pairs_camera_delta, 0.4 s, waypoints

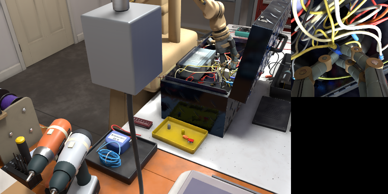R 327 -116 1068, 42 80 43, 76 -57 31, 0, tips 0 -9 122, 10 7 123, -10 -1 122. Camera 647, -5 -84 -54

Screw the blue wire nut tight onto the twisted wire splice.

position x=+1 y=-2 z=+1 rotation rx=-13.9 ry=-4.0 rz=+8.6 grip=+1 thumb thumb_x=+0 thumb_y=+4 thumb_z=-2 index index_x=+0 index_y=-5 index_z=-2 middle middle_x=+0 middle_y=-1 middle_z=-1
